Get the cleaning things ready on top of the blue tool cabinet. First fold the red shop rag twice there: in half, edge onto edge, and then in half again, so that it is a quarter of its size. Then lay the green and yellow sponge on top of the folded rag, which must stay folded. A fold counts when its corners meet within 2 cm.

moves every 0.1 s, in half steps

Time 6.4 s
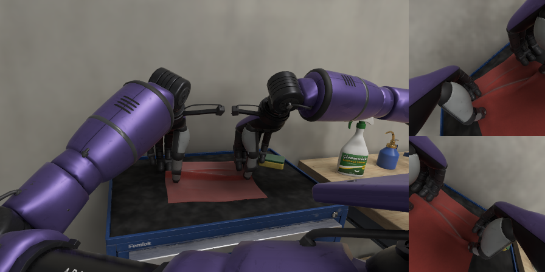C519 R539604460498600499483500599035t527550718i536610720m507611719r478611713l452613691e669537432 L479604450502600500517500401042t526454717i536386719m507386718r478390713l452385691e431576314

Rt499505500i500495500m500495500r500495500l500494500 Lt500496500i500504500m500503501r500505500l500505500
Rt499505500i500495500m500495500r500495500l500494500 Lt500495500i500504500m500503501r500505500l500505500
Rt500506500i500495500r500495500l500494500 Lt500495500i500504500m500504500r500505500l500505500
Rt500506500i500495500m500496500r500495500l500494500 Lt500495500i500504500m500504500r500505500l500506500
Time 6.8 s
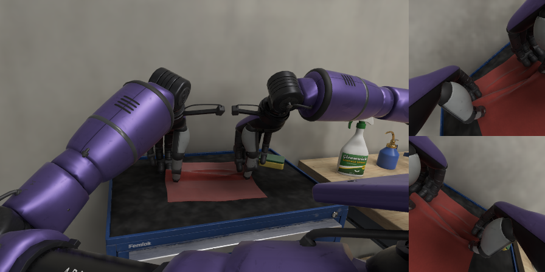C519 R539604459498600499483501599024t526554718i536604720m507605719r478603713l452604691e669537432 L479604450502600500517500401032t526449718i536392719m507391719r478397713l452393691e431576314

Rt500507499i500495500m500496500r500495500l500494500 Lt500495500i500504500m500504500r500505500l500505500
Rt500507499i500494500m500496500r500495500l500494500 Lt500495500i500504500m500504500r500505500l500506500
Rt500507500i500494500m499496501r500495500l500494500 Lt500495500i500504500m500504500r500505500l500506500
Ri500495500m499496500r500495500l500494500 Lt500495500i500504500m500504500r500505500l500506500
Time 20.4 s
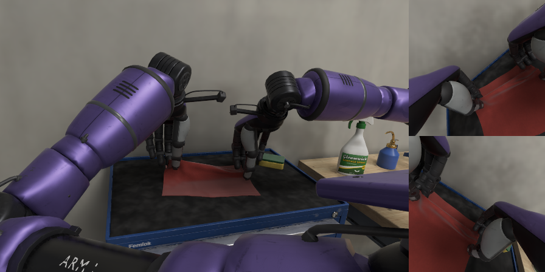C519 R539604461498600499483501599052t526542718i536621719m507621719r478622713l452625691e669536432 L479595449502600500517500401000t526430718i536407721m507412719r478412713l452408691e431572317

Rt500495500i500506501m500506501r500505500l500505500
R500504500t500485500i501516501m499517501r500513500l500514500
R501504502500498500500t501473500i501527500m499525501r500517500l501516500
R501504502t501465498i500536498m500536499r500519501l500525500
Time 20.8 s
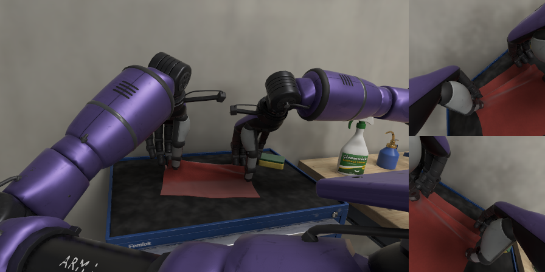C519 R539604461498600500483500599080t526528718i537636720m507635719r478634713l452638691e669536432 L479595449502600500517500401000t526430718i536407721m507412719r478412713l452408691e431572317

R501506502500498500500t501460497i500540496m500538498r500522501l500525498
R501504502t500470497i500524498m500538497r500523500l500520496
R501502502498498501500t499492500i500504501m500526497r500517499
R501500502t499506502i500492503
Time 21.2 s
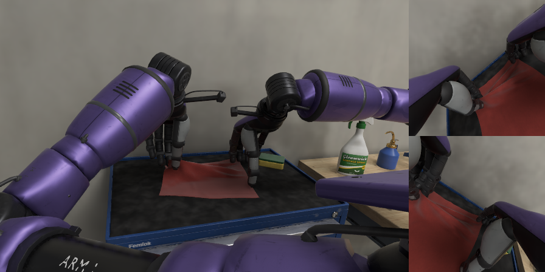C519 R539605463498600500481500598157t526492716i537669718m507682716r478663713l452665688e669537432 L479595450502600500517500401000t526430718i536407721m507412719r478412713l452408691e431572317

R500498500498498501500t500510503i500491502m500504501r500502499
R500498500t500516503i500489502m500490504 L501498497
R500500500500498500500t501523502i499486501m500483504r500499500
R501502502t501526501i499486501m500483502
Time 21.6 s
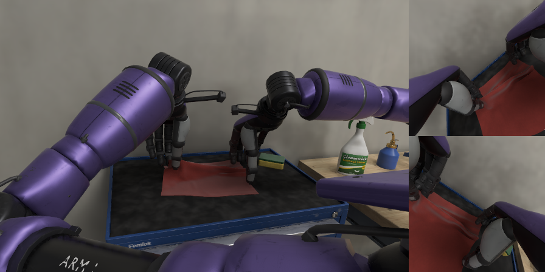C519 R538604463498600500480500598126t527511719i536654720m507672719r478663713l452666688e670536432 L479595449502600500517500401000t526430718i536407721m507412719r478412713l452408691e431572317

R501504502500498500500t501520500i500491500m500489501r500498500l500499501
R499506503t500512499i500493499m500491500r500494500l500494502
R499506503500498500500t500503499m500491500r500490500l500491503
Ri500495499m500490500r500488500l500489502
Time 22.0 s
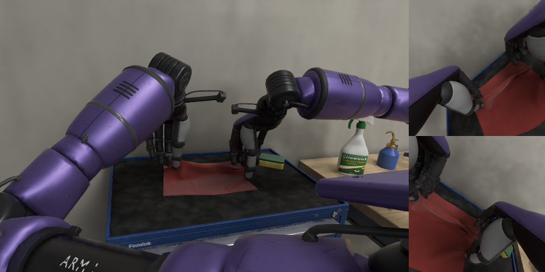C519 R538604464499600499479501598103t527525718i536646720m507663719r478657713l453656691e670536432 L479595449502600500517500401000t526430718i536407721m507412719r478412713l452408691e431572317

R500506500i500496499m500490500r500488500l499493500
R500504500501498502500t499498500i500497500r500491500l499495499
R500504500i500498500m500495500r500494500l499496499
R500504500500498500500m500497501r500496500l500497500
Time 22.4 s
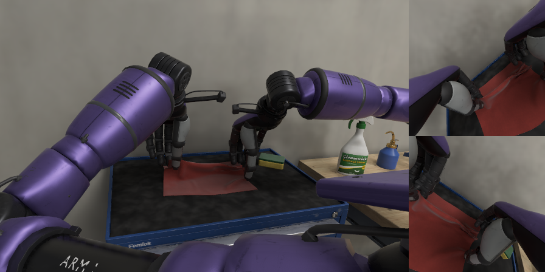C519 R538604465498600499478500597099t527522718i536642719m507653718r478644713l452647691e670536433 L479595450502600500517500401000t526430718i536407721m507412719r478412713l452408691e431572317

R500504500500498500500
R500504500t499499499l500499500
R501504502500498500500i500499500r500499500l500499500
Rr500499500l500499500
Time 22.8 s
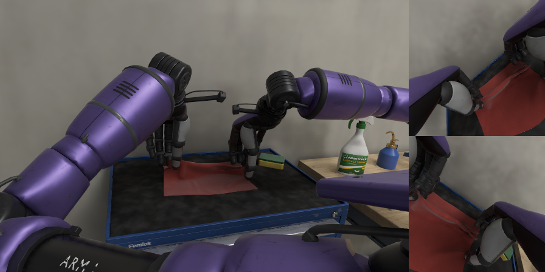C519 R538604466499600500477500597099t526521717i536641719m507650719r478642713l452645691e670536433 L479595449502600500517500401000t526430718i536407721m507412719r478412713l452408691e431572317

R500504500498498501500t500501500m500500501r500498500l500499500
R499504503498498501500i500499500l500498500
R499504503498498501500
R498504501498498501500i500499500m500501500r500499500
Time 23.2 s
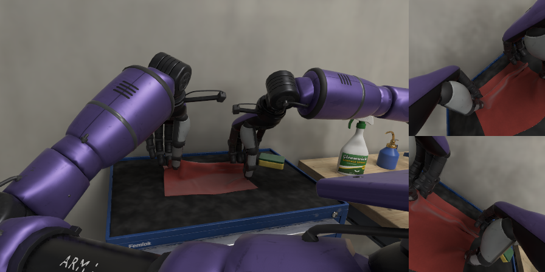C519 R538604467499600500475500597096t526521717i536640719m507648719r478640713l452643691e671536433 L479595449502600500517500401000t526430718i536407721m507412719r478412713l452408691e431572317

R500504500498498501500
R501504502498498501500r500499500
hold
Rl500499500
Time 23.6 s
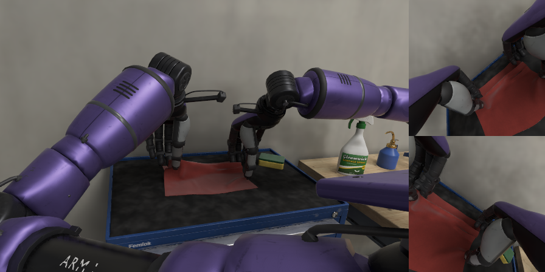C519 R538604468499600500474500597096t526521717i536640719m507647718r479640713l452643691e671536433 L479595449502600500517500401000t526430718i536407721m507412719r478412713l452408691e431572317

R501496497i500499500
R501488497
R502478495
R504472492t500492500i501512500m500502500r500512500l500513500e489508498
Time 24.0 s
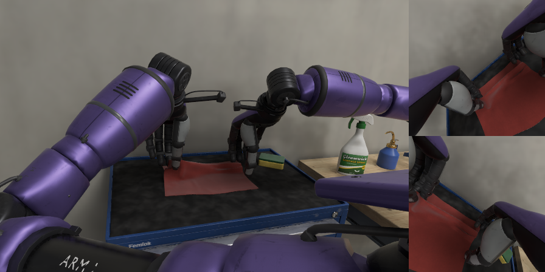C519 R538601467498600499475500597096t526521717i536639719m507649719r479640713l452643691e671535433 L479595450502600500517500401000t526430718i536407721m507412719r478412713l452408691e431572317

R501480491t500483500i501520500m500510500r500520500l501516499e490508497
R501494496t500480500i500522500m500514500r500522500l501516497e486512497
R499498498t500487500
Rl500506498
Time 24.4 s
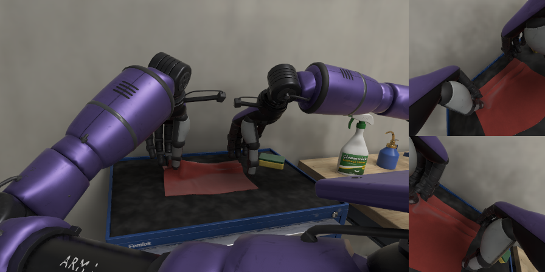C519 R538600467498600499474500597135t526501718i537663719m507662719r478663713l452661689e671535433 L479595450502600500517500401000t526430718i536407721m507412719r478412713l452408691e431572317

Ri500501500l500502500
Rl500501500
Rl499502499
Rl499503499
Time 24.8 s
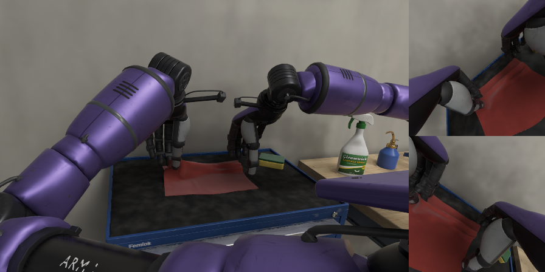C519 R538600467498600499474500597136t526501718i537663719m507663719r478664713l452662689e671535433 L479595450502600500517500401000t526430718i536407721m507412719r478412713l452408691e431572317

hold
hold
hold
hold
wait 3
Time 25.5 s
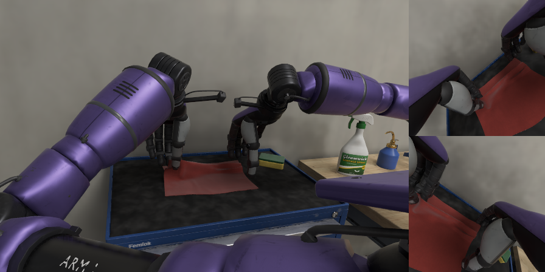C519 R538600467498600499474500597136t526501718i537663719m507663719r478664713l451666687e671535433 L479595450502600500517500401000t526430718i536407721m507412719r478412713l452408691e431572317

hold
hold
hold
hold
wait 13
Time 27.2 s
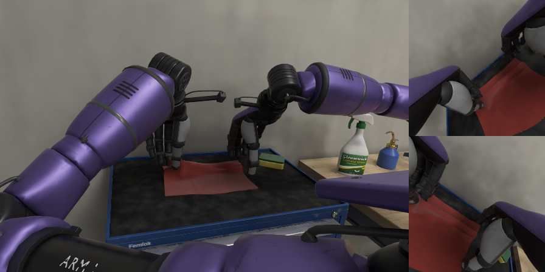C519 R538600467498600499474500597136t526501718i537663719m507663719r478664713l451666687e671535433 L479595450502600500517500401000t526430718i536407721m507412719r478412713l452408691e431572317

hold
hold
hold
hold
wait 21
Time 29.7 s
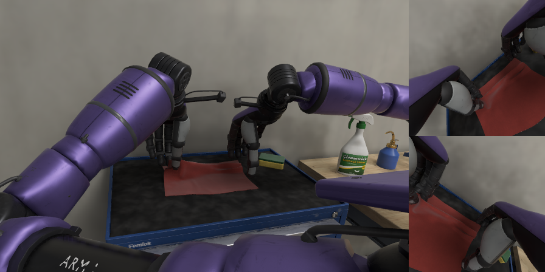C519 R538600467498600499474500597136t526501718i537663719m507663719r478664713l451666687e671535433 L479595450502600500517500401000t526430718i536407721m507412719r478412713l452408691e431572317

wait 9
Li499518493
hold
hold
hold
hold
hold
R497494497500504500500t500505500i500495500m500495500r500496500l500496501
R495490498500508500500t500512500i500487500m500488500r500488500l500489504
R492490496502510499500t500512500i500487500m500488500r500488500l500488503
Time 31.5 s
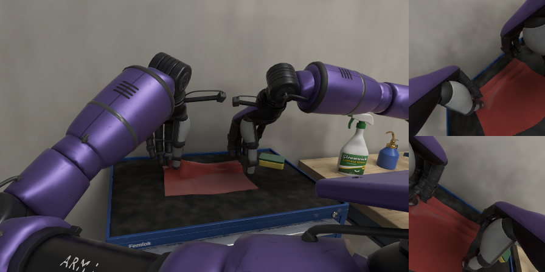C519 R537599467498600499477501597125t526506718i536657719m507658719r478659713l452657691e670535432 L479595450502600500517500401000t526429718i537407721m507412719r478412713l452408691e431572317

R492492496504510501500t500512500i500488500m500488500r500488500l500488500
R492496496504510501500t500511500i500489500m500489500r500489500
R494498500502508499500t500509500i500495500m500495500r500495500l499497498
R495500498500506500500t500503500i500496500m500495500r500495500l499501499
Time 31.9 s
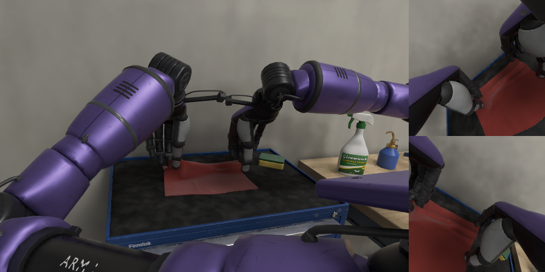C519 R536598467498600501484499599098t526519718i536643719m507644719r478645713l453645691e665534431 L479595450502600500517500401000t526430718i537407721m507412719r478412713l452408691e431572317

R497500497500504500500t500499500i500499500m501500500
R499500498t500504500i500496500m500498500
R502504499t500502500i500499500
R501508497t500505500i500497500m500498500
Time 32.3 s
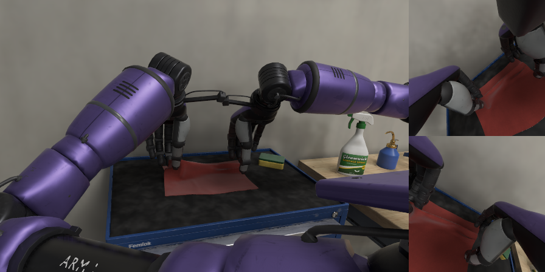C519 R535599467498600500487499599092t526523718i536640719m507642719r479642713l452646691e664534430 L479595450502600500517500401000t526429718i537407721m507412719r478412713l452408691e431572317

R501512497t500499500i500501500m500499500
R501512497t500499500
R501514497
R501514496
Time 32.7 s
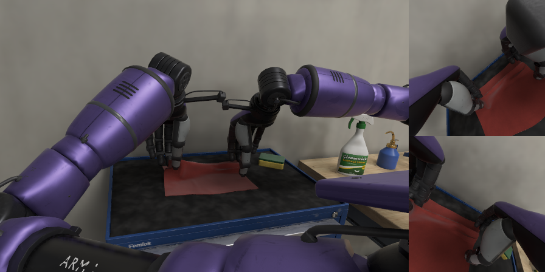C519 R535602467498600501486499599092t526523718i536641719m507641719r479642713l452646691e664535430 L479595450502600500517500401000t526429718i537407721m507412719r478412713l452408691e431572317

R501512496
R501510497
R501506497
R501506497
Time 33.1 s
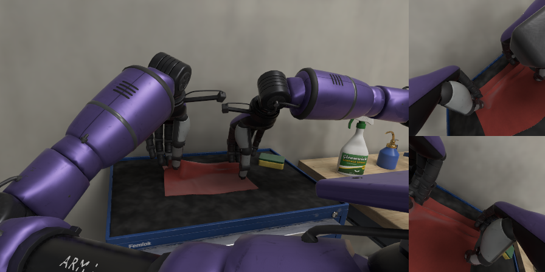C519 R535604467498600500486499599092t526522718i536641719m507641719r479642713l452646691e664536430 L479595449502600500517500401000t526429718i537407721m507412719r478412713l452408691e431572317

hold
hold
hold
Rt500501500m500501501
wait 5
Rm500501501
hold
hold
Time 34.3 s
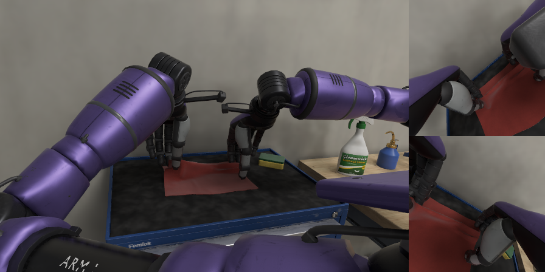C519 R535604467498600501486499599092t526523718i536641719m507641719r479642713l452646691e664536430 L479595449502600500517500401000t526429718i537407721m507412719r478412713l452408691e431572317

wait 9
Rm500502500
hold
hold
Rt500501501
Rt500500501i500501500m500502501r500501500l500501500
Rt500491501i500509500m500512501r500509500l500508500
Rt501479500i500518500m500523500r500518500l501512500
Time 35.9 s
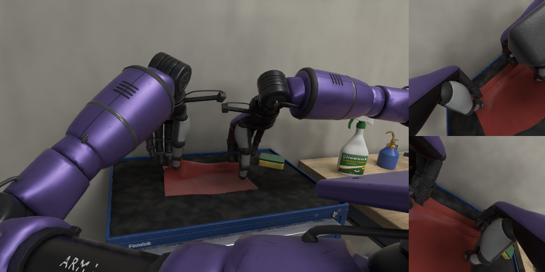C519 R535604467498600500486500599101t526519719i536646719m507647719r478648713l452651691e664536430 L479595449502600500517500401000t526429718i537407721m507412719r478412713l452408691e431572317

R502508495t501467498i500524500m500534499r500523500l501516497
R502508493t501463496i500523500m501539497r500525500l500517494
R502506493500498500500t501473496i500517500m501534497r500519500l499518492
Rt501482495m500522497
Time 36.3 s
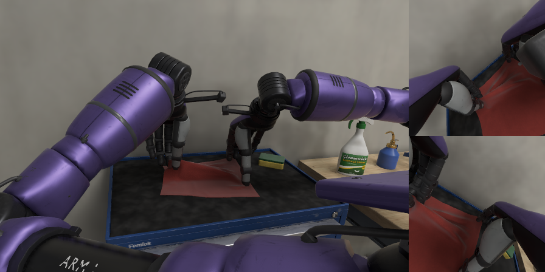C519 R535605467498600501486499599168t527479715i537674720m508692717r478677713l452670685e664536430 L479595450502600500517500401000t526429718i537407721m507412719r478412713l452408691e431572317

R503500497498498501500t501494498i500504500m500507499
R502500495t500502501i500503500m499488503
R502500495500498500500t499510504m499482503
R501500496t499511504
